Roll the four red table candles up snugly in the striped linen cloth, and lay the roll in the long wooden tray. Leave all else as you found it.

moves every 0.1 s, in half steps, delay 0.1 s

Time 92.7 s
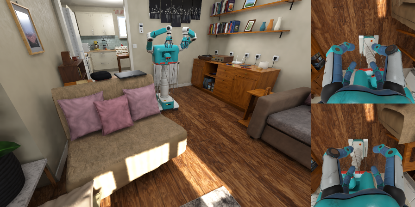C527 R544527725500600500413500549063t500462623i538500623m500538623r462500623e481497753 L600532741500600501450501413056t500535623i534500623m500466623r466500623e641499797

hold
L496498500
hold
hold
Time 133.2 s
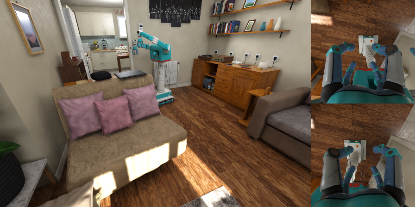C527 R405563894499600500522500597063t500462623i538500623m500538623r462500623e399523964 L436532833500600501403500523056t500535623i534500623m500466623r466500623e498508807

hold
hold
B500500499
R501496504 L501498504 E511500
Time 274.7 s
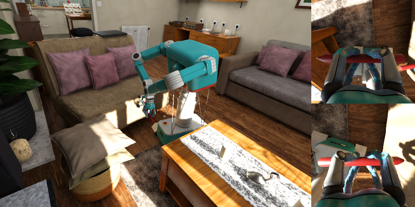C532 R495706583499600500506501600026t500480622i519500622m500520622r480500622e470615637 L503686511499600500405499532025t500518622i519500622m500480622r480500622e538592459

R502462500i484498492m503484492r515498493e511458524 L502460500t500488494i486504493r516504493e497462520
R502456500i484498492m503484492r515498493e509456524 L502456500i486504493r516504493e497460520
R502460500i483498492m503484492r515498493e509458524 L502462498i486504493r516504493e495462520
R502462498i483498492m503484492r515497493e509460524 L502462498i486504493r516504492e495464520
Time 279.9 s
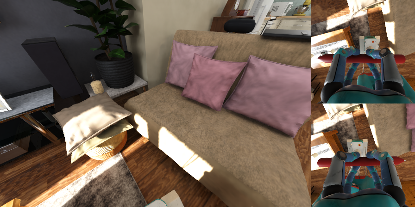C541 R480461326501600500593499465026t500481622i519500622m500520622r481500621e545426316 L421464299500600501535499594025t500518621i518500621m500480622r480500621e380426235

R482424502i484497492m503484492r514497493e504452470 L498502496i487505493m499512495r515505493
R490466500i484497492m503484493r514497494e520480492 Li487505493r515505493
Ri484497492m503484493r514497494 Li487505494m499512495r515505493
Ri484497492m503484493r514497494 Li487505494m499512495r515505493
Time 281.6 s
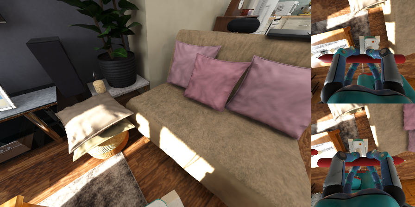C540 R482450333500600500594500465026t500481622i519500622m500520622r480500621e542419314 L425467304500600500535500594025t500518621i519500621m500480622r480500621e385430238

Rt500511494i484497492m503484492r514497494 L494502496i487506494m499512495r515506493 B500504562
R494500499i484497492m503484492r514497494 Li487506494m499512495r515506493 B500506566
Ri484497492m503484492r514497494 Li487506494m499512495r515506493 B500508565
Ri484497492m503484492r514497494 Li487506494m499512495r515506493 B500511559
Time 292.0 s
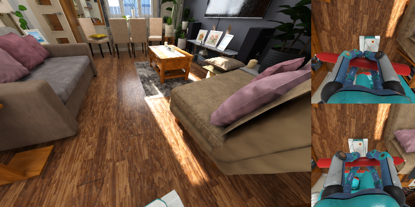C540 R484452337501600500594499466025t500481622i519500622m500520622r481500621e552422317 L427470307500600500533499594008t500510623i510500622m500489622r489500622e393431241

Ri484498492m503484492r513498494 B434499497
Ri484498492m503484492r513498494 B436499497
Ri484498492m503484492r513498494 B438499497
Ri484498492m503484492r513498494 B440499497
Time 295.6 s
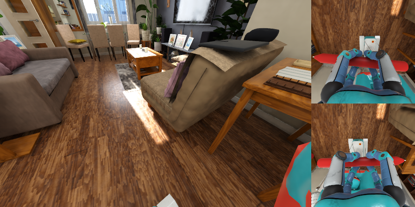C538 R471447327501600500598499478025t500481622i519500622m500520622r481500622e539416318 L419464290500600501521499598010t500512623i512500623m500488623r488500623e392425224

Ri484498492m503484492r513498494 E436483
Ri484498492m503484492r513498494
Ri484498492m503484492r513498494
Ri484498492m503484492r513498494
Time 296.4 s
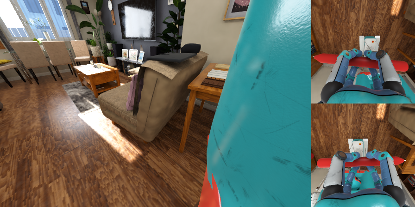C531 R435452309501600500599499516025t500481622i519500622m500520622r481500622e501421327 L401469256500600501483499599010t500512623i512500623m500488623r488500623e399430185

Ri484498492m503484492r513498494 L502486498
Ri484498492m503484492r513498494 L502472498496500502500
Ri484498492m503484492r513498494 L502464498496500504500
Ri484498492m503484492r513498494 L502464498496500504500
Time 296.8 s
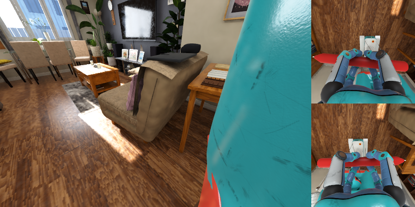C531 R435452309501600500599499516025t500481622i519500622m500520622r481500622e501421327 L400467256500600499483500599011t500512623i512500623m500488623r488500623e400429185

Ri484498492m503484492r513498494 L502464498496500504500e516478510
Ri484498492m503484492r513498494 L502464500494500502500e522470510
Ri484498492m503484492r513498494 L502464500494500502500e522472512
Ri484498492m503484492r513498494 L502464500496500504500e520474510
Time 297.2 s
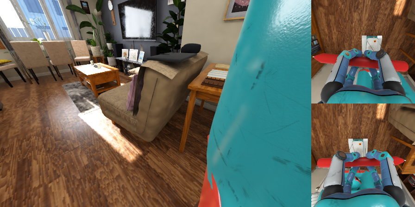C531 R435452309501600500599499516025t500481622i519500622m500520622r481500622e501421327 L400460256497600497483503599011t500512623i512500623m500488623r488500623e404424188

Ri484498492m503484492r513498494 L500466500496500504500e522474508
Ri484498492m503484492r513498494 L500464498496500504500e526470510
Ri484498492m503484492r513498494 L502474498e520478506
Ri484498492m503484492r513498494 L502488500
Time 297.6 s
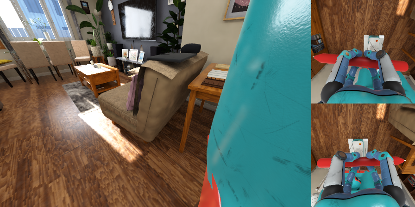C531 R435452309501600500599499516025t500481622i519500622m500520622r481500622e501421327 L400453256495600493483506598011t500512623i512500623m500488623r488500623e409418190

R502496498i484498492m503484492r513498494
Ri484498492m503484492r513498494
Ri484499492m503484492r513498494
Ri484499492m503484492r513498494
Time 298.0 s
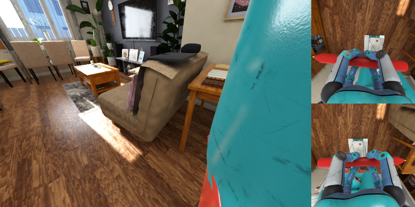C531 R435452309501600500599499516025t500481622i519500622m500520622r481500622e501421327 L400451256494600492483507598011t500512623i512500623m500488623r488500623e410417190

Ri484499492m504484492r513498494 L504494498
Ri484499492m504484492r513499494 L504492500
Ri484499492m504484492r513499494 L504492502
Ri484499492m504484492r513499494
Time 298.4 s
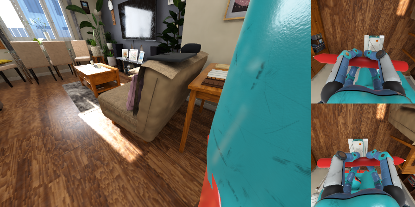C531 R435451309501600500599499516025t500481622i519500622m500520622r481500622e501421327 L400450256494600492483507598011t500512623i512500623m500488623r488500623e410417190

Ri484499492m504484492r513499494
Ri484499492m504484492r513499494
Ri484499492m504484492r513499494
Ri484499492m504484492r513499494 E508501
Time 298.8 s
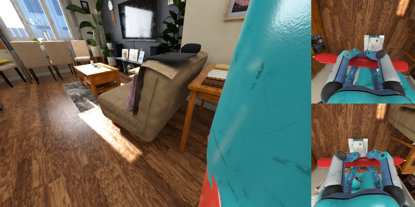C531 R435451309501600500599499516025t500481622i519500622m500520622r481500622e501421327 L400450256494600492483507598011t500512623i512500623m500488623r488500623e410416191

Ri484499492m504484492r513499494 E530506
Ri484499492m504484492r513499494 E562512
Ri484499492m504484492r513499494 E595519
Ri484499492m504484492r513499494 E621524
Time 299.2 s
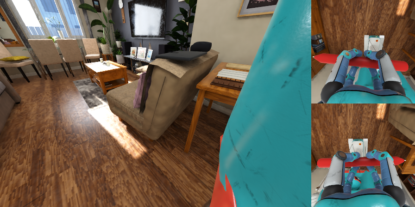C532 R440454313501600500600499509025t500481622i519500622m500520622r481500622e507423326 L402452263494600493490506599011t500512623i512500623m500488623r488500623e407419197

Ri484499492m504484492r513499494 E638528
Ri484499492m504484492r513499494 E643529
Ri484499492m504484492r513499494 E635527
Ri484499492m504484492r513499494 E616523
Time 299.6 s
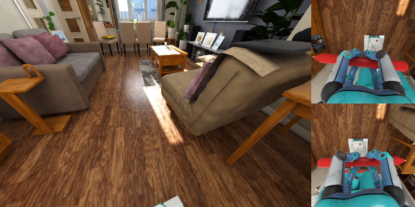C539 R490451333501600500591499459025t500481622i519500622m500520622r481500622e555420311 L432449308491600497540506591011t500512623i512500623m500488623r488500623e404416248

Ri484499492m504484492r513499494 E587517
Ri484499492m504484492r513499494 E552510
Ri484499492m504484492r513499494
Ri484499492m504484492r513499494
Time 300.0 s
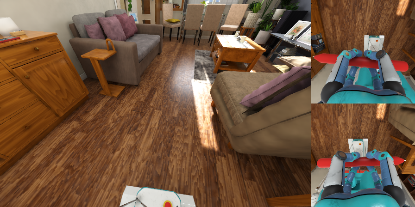C545 R539448325500600499561499421025t500481622i519500622m500520622r481500622e586418275 L476447331491600501579506562011t500512623i512500623m500488623r488500623e423413291

Ri484499492m504484492r513499494
Ri484499492m504484492r513499494
Ri484499492m504484492r513499494
Ri484499492m504484492r513499494
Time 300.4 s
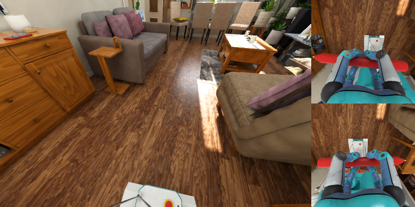C545 R544448323500600499557499418025t500481622i519500622m500520622r481500622e588418271 L481447332491600502582506557011t500512623i512500623m500488623r488500623e426413295

Ri484499492m504484492r513499494 B499500499
Ri484499492m504484492r513499494 B493500499
Ri484499492m504484492r513499494 L498496496 B483500499
Ri484499492m504484492r513499494 B471500499
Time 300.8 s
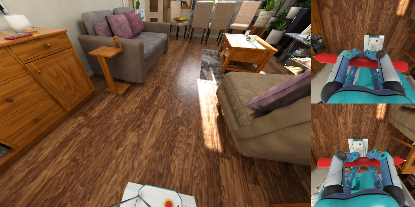C545 R544449323500600499557499418025t500481622i519500622m500520622r481500622e588418270 L481447331491600502582507557011t500512623i512500623m500488623r488500623e426413294

Ri484499492m504484492r513499494 B459500498
Ri484499492m504484492r513499494 B450501498
Ri484499492m504484492r513499494 B444501498
Ri484499492m504484492r513499494 B439501499
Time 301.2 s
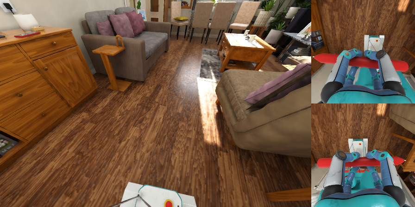C545 R544449321500600499557499418025t500481622i519500622m500520622r481500622e588419269 L481448330491600502582507558011t500512623i512500623m500488623r488500623e426414293

Ri484499492m504484492r513499494 B437501499
R498496496i484499492m504484492r513499494 B439501500
Ri484499492m504484492r513499494 B443500500
Ri484499492m504484492r513499494 B449500500
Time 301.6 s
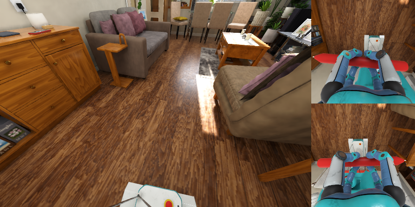C546 R547444326500600499557499418025t500481622i519500622m500520622r481500622e590414271 L484443334491600502582506557011t500512623i512500623m500488623r488500623e428409295

Ri484499492m504484492r513499494 B458500500
Ri484499492m504484492r513499494 B469500500
Ri484499492m504484492r513499494 B482500501
Ri484499492m504484492r514499494 B493500500
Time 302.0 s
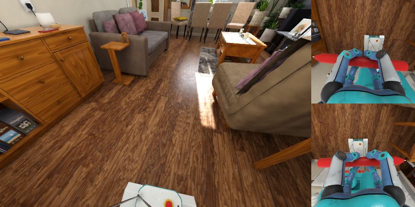C545 R544449323500600500556499417025t500481622i519500622m500520622r481500622e587418270 L481447333491600502582506556011t500512623i512500623m500488623r488500623e425414296

Ri484499492m504484492r514499494 Lt500499500 B499500497
Ri484499492m504484492r513499494 Lt500501500 B501500492
Ri484499492m504484492r513499494 Lt500497500i499500500 B501500485
Ri484499492m504484492r513499494 Lt500499500i501500500 B500500480
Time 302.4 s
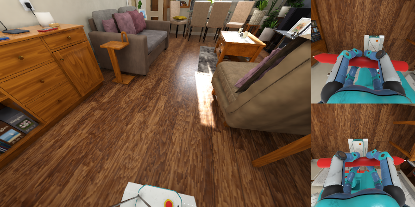C545 R544449323500600499556499417025t500481622i519500622m500520622r481500622e588418270 L481448333491600502582507556010t500512623i512500623m500488623r488500623e426414296

Ri484499492m504484492r514499494 L502496496t500498500i499500500 B500499475
Ri484499492m504484492r514499494 Lr501500500 B501498470
R502498500i484499492m504484492r514499494 B501497465
Ri484499492m504484492r514499494 B500496462
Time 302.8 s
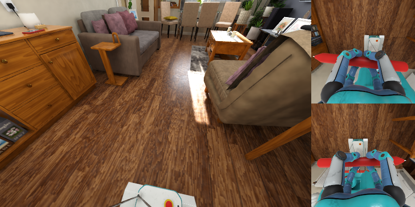C545 R544445327500600500558499419025t500481621i519500622m500520622r481500622e590415274 L481444335491600502581506558009t500511623i512500623m500488623r488500623e428411298

Ri484499492m504484492r514499494 B500494457
R500494496i484499492m504484492r513499494 L500496496 B501493453
R502496498i484499492m504484492r514499494 B500491450
R502498500i484499492m504484492r514499494 L502498502 B500489446
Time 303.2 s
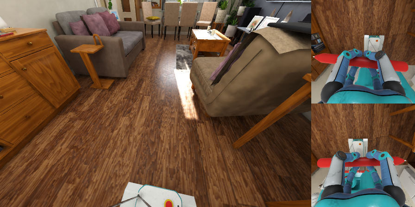C545 R546446327501600499557499418025t500481621i519500622m500520622r481500622e592416274 L483445335491600502581506558009t500511623i511500623m500488623r488500623e430411300

Ri484499492m504484492r514499494 B500487440
Ri484499492m504484492r514499494 L502496498 B500485439
Ri483499492m504484492r514499494 B500482436
Ri483499492m504484492r514499494 B501480432
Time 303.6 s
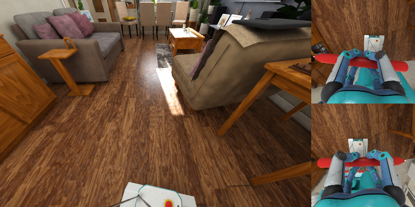C545 R548448322500600499556499417025t500481621i519500622m500520622r481500622e592418267 L485447332491600502582507557009t500511623i511500623m500488623r488500623e431413298

R502496498i483499492m504484492r514499494 B502478428
Ri483499492m504484493r514499494 B503475427
Ri483499492m504484493r514499494 L502496498 B504472425
Ri483499492m504484492r514499494 B505470428
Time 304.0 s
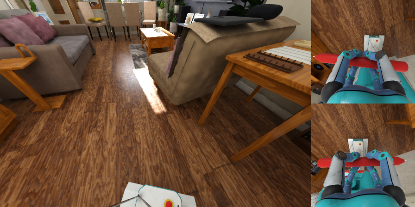C544 R547450323500600499554499416025t500481621i519500622m500520622r481500622e589420269 L484449334491600502584506554009t500511623i511500623m500488623r488500623e428415300

Ri483499492m504484492r514499494 B505467431
Ri483499492m504484492r514499494 B505464432
Ri483499492m504484492r514499494 B505461433
Rm504484492 B505458436
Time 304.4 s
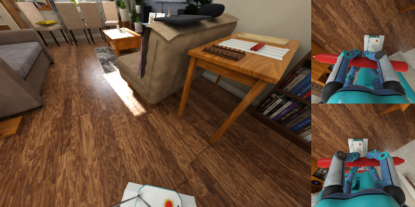C545 R550447319500600499554499416025t500481621i519500622m500520622r481500622e592416265 L487445330491600502584506554009t500511623i511500623m500488623r488500623e431412296

Rt501509496i484499492m504484492r514499493 B504455438
Ri484499492m504484492r514499493 B504452439
Rm504484492r514499493 B503449439
Ri484499492m504484492r514499494 B503446439
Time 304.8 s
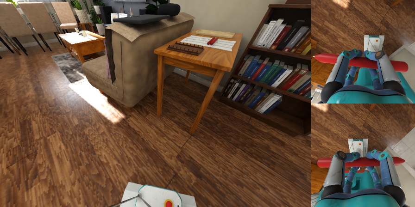C545 R547448326500600500554499416025t500481621i519500622m500520622r481500622e590418272 L485447337491600502583506555009t500511623i511500623m500488623r488500623e429414302

Ri484499492m504484492r514499494 B503443441
Ri484499492m504484492r514499494 B502440442
Ri484499492m504484493 B502437443
R501496498i484499492m504484493 B502434445
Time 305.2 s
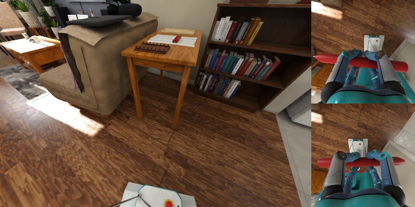C545 R549447322500600499554499416025t500481621i519500622m500520622r481500622e591417268 L486446334491600502584507554009t500511623i511500623m500488623r488500623e430412299

Rm504484492r514499493 B501432447
Rm504484492r514499493 B501429450
Rm504484492r514499493 B501426454
Rm504484492 B500423457
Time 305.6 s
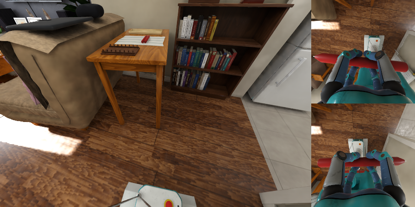C544 R548448322500600499553499415025t500481621i519500622m500520622r481500622e590418268 L485447334491600502584507554009t500511623i511500623m500488623r488500623e429413300

Rm504484493 B500421460
Rm504484493 L500496498 B500418463
Rm504484493 B499416467
Rm504484492 B499413472
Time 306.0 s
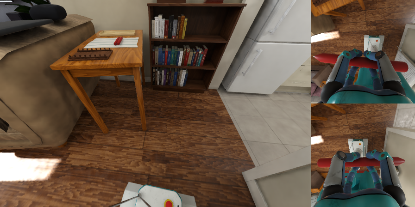C545 R548447323500600499555499416025t500481621i519500622m500520622r481500622e590417270 L485446333491600502583507555009t500510623i511500623m500488623r488500623e429412298

Rm504484492 B501411476
Rm504484492 B501410465
Rm504484492 B501411442
Rm504484492 L510498495 B504410439
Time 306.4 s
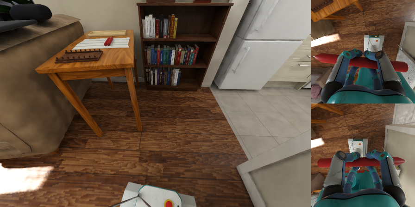C544 R545451324501600499556499417025t500481621i519500622m500520622r481500622e589420271 L482449333491600502582506556009t500510623i511500623m500488623r488500623e427416297

Rm504484492 B510409470
Rm504484492 L493498505 B511409495
R483492497m504484492 B508408506
Rm504484492 B507407511
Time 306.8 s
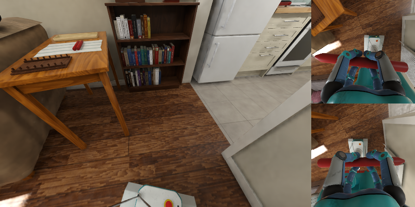C545 R542447323500600499557499418025t500481621i519500622m500520622r481500621e586416269 L479446332491600501582507557009t500510623i511500623m500488623r488500623e424412294

Rm504484492 L504494494 B506406511
Rm504484492 L498500502
R494498500m504484492 B508406517
Rm504484492 L492494494 B510408492
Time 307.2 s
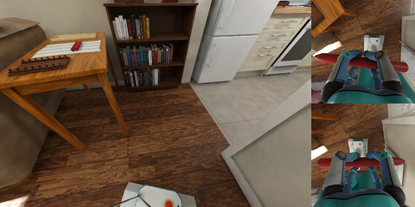C545 R542447322500600499557500418025t500481621i519500622m500520622r481500621e584416272 L479446331490600502582507558009t500510623i511500623m500488623r488500623e421412291

Rm504484492 B519409496
R512506512m504484492 B526410515
Rm504484492 B531411520
Rm504484492 B536411522
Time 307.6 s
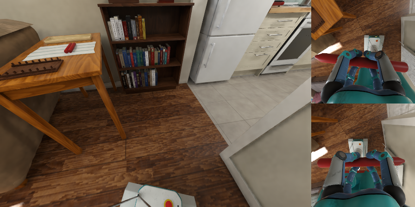C545 R545447323500600499556500417025t500481621i519500622m500520622r481500621e588416271 L482445332490599502582507557009t500510623i511500623m500488623r488500623e426411297

Rm504484492 B541412523
Rm504484492 B546413523
Rm504484492 B550414523
Rm504484492 B554415523
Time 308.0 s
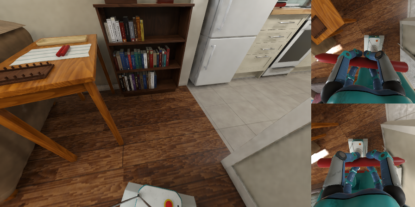C545 R544454326500600500557499418025t500481621i519500622m500520622r481500621e588423273 L481453334491600502582506557009t500510623i511500623m500488623r488500623e426419298

Rm504484492 B559416523
Rm504484492 L500496498 B563417522
Rm504484492 B566418522
Rm504484492 B569419522
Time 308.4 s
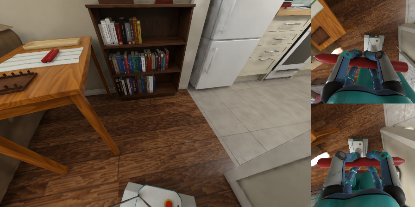C544 R544449327500600500557499418025t500481621i519500622m500520622r481500621e588418275 L481447336491600502581506558009t500510623i511500623m500488623r488500623e426414299

Rm504484492 B572420523
Rm504484492 B574421523
R498498500m504484492 B576423523
Rm504484492 B578424523
